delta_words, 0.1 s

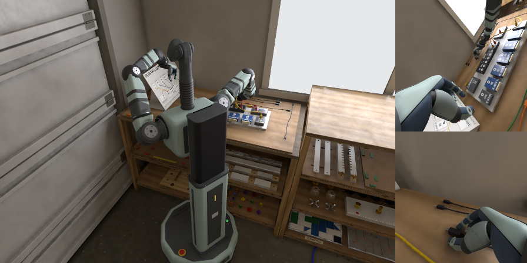R 221 972 1761, -66 70 27, 39 0 92, 12, tips 13 21 105, 13 56 105, 5 36 62, -8 34 56. L -173 667 1502, 0 100 0, -59 0 -81, 13, tips 13 -21 104, 13 -57 105, 5 -37 62, -9 -34 55. Base. Camera 996, -2 58 81, 100 3 0

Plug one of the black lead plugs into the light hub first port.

R down 3 tipaway 0 close 6t499507500i500495500m500500500r500500500 L away 1 tipaway 0 open 1t500501500i500500500m500500500r500500500 B500500500
